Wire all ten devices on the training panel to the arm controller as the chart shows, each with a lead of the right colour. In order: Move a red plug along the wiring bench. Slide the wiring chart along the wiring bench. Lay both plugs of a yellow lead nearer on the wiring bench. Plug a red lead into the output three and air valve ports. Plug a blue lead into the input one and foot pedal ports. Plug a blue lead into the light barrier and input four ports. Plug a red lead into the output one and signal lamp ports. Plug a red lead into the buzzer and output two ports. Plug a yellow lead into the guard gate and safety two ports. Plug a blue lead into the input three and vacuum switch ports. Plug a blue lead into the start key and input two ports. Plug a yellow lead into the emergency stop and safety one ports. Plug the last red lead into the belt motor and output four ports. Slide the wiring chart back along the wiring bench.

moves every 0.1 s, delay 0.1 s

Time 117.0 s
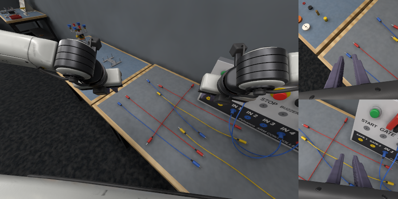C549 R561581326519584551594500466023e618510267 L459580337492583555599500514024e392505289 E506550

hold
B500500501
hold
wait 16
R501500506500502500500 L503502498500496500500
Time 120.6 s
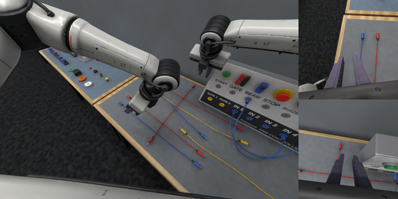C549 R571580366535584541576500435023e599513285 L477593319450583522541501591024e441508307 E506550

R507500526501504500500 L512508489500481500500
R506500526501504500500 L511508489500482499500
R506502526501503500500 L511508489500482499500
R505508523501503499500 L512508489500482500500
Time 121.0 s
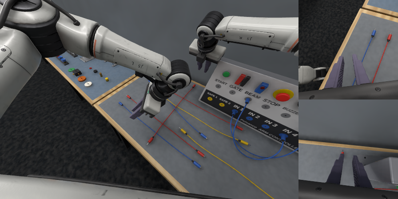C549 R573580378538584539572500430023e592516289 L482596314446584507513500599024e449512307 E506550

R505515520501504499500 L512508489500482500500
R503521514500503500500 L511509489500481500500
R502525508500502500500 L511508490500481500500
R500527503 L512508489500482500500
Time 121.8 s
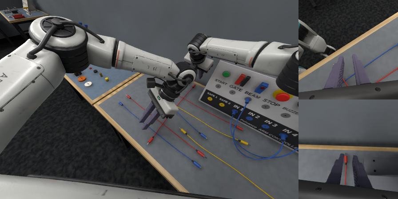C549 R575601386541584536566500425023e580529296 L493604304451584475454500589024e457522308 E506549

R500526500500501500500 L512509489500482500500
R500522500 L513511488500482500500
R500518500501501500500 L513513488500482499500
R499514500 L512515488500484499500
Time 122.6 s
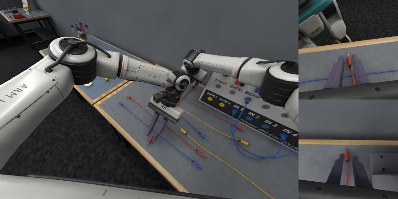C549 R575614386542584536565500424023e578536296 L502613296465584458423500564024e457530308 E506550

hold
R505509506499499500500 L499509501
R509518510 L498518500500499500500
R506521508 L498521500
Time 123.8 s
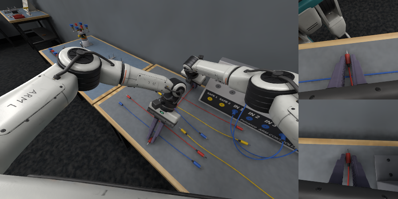C549 R577622389541584536566500425012e573543297 L501622296465584458423500564012e458535308 E506549

hold
hold
hold
hold
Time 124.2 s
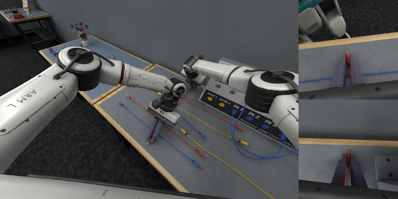C549 R577622389541584536566500425012e573543297 L501622296466584458423500564011e458535308 E506549

hold
hold
hold
hold
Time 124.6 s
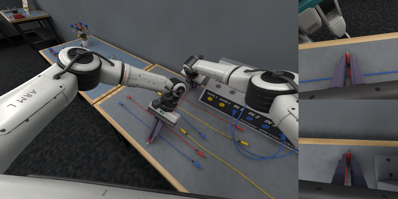C549 R577622389541584536566500425012e573543297 L501622296466584458423500564011e458535308 E506550

hold
hold
R499495498 L501489504500506500500
R498489497 L501478508500513500500
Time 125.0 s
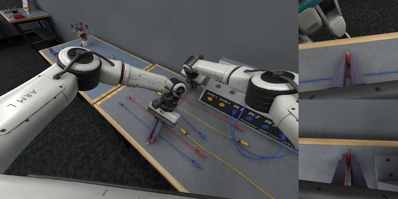C549 R578622388541584536566500425012e573543296 L501621296465584458423500564011e458535308 E506549

R497490499 L498477510501517500500e509480497
R496495500 L493482510500519500500
R493491498500498500500 L489486511500519500500
R489485495500497500500 L488489512500519500500
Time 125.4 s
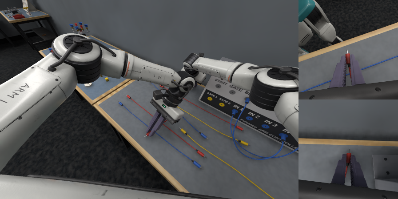C549 R576618388541584536567500425012e575540296 L499612301456584469443500582011e461528307 E506549

R487484489500497500500 L488489512500519500500
R485488486500497500500 L488490511500519500500
R490494491499498500500 L488490512500519500500
R495497496499499501500 L489490512500519501500
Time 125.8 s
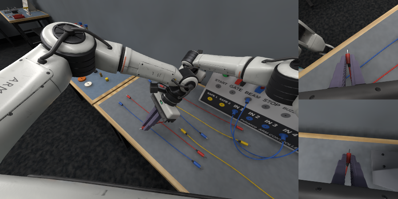C549 R570612383539584538570500429012e580534296 L494608306449584483469500595011e460523307 E506550

R493496492499498501500 L489489512500519501500
R489493485500496500500e511486497 L489489512500519500500e497493501
R485491481500495500500 L489489512500519500500e490487500
R485491481500496500500 L489490512500519500500e490484499
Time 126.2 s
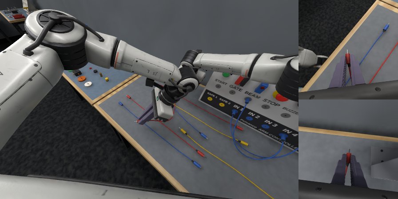C549 R567610379537584540573500432012e583531295 L489603311446584499498500600011e457519307 E506549

R486491481499496500500 L490490512500519500500
R487491480499496500500 L491490512500519500500
R486491480500496500500 L491490511500519500500
R486491480500496500500 L491489511500519500500
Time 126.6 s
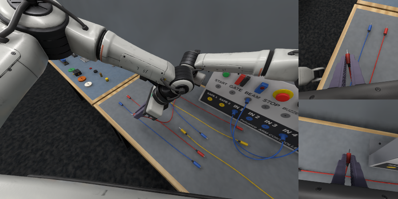C549 R560606370534584542577500437012e588526293 L485599317448584515527500596011e452513307 E506550

R486491480499496500500 L491489512499519500500
R487491480499496500500 L491490512499518500500
R487490480500496500500 L491490511500518500500
R486491480500496500500 L491490511501519500500
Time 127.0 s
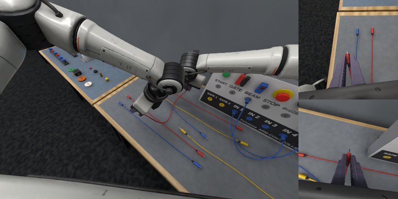C549 R554602361532584544581500442012e591522291 L481594322454584528553500585011e444508306 E506549

R486490480499496500500 L492490511500519500500
R486490478499495500500 L492490511500519501500
R484486473500494500500 L492489511500519500500
R483483468500493500500 L492489510500519500500
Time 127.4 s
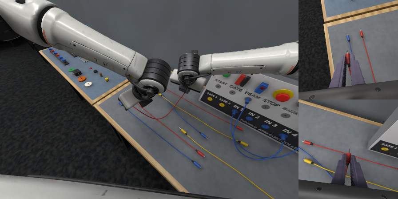C549 R548598352528584546585500448012e593518289 L478590326464584541576500566011e435503305 E506550

R487483469499493500500 L493490510500519500500
R493485474499494500500 L493490510500519500500
R499486478499495500500 L493490510500519500500
R503486478499496500500 L493490509500518500500e469494487
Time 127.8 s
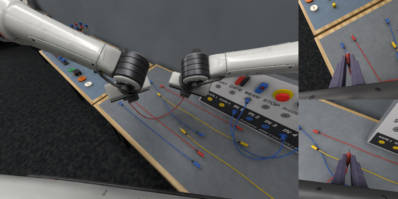C549 R543590339523584549590500457012e596513286 L474585331478584550591500541011e422500301 E506550

R506485479500495500500 L494491508500516500500
R509485480500495500500 L495492507500514500500
R510486482499496500500 L496495505500510500500
R508489485499497500500 L497497503500506500500
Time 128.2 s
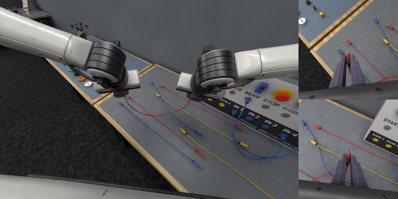C549 R546584330519584551593501464012e603509280 L472581334490584553598500518011e409499296 E506550

R505494491 L499498502
L500499501500501500500
R500500500500500499500 L500500500
hold
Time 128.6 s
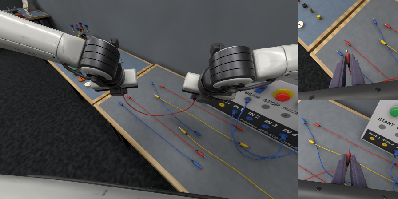C549 R548581327518584551594500466012e607508277 L471581335492584554599500514011e406499295 E506549

hold
hold
hold
hold
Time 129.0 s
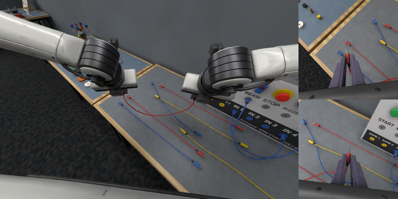C549 R548581327519584551594500466012e607508277 L471581335492584554599500514011e406499295 E506549

hold
hold
hold
hold
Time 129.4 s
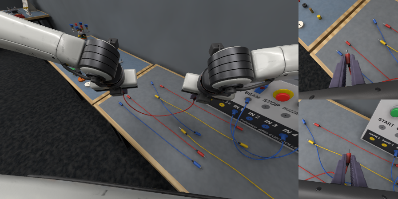C549 R548581327519584551594500466012e607508277 L471581335492584554599500514011e406499295 E506549

hold
hold
hold
hold
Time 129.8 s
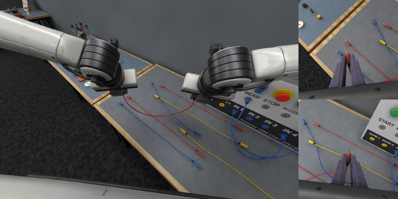C549 R548581327519584551594500466012e607508277 L471581335492584554599500514011e406499295 E506550

hold
hold
hold
B500500496
B500500488
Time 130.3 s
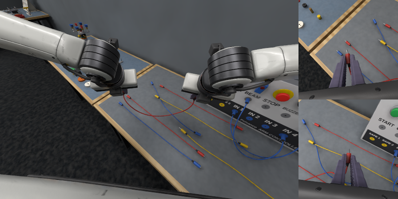C549 R548581327519584551594500466012e607508277 L471581335492584554599500514011e406499295 E506550

B500500478
L501500500 B500500467
R501500499 B500500457
L501500500 B500500448
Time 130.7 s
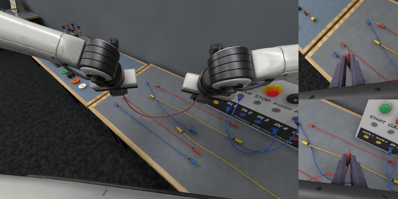C549 R548581327519584551594500466012e607508277 L471581335493584554599500514011e406499295 E506550

R501499500 B500500440
L501499500 B500500433
R501500500 B500500428
L501500500 B500500425
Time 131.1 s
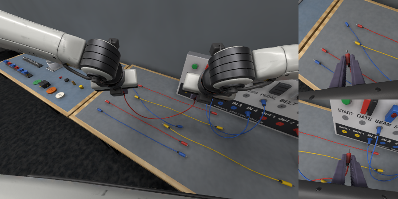C549 R548581327519584551594500466012e609508273 L472581335492584554599500514011e408499297 E506550

B500500422
L500500500 B500500421
B500500422
B500500424
